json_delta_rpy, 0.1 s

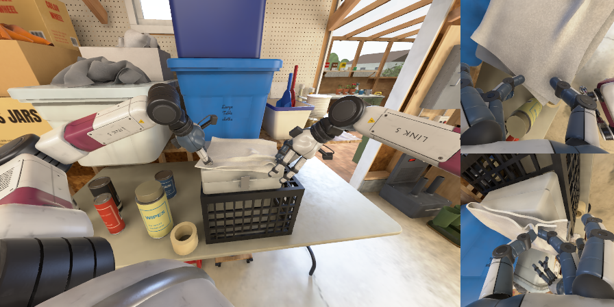R 593 209 1156, 6 65 -75, -86 -35 -37, 0, tips 0 -9 145, 23 78 145, 0 7 148, -23 77 145. L 447 417 1160, 55 7 -83, -39 -86 -33, 42, tips 0 31 145, 23 -102 129, 0 -29 147, -23 -99 132. Head 38 28. Camera 125 56 1420, 69 55 -47, 62 -79 0

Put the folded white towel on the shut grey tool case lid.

{"right": {"position": {"x": -0.5, "y": 0.2, "z": -2.3}}, "left": {"grip": 0.34}}
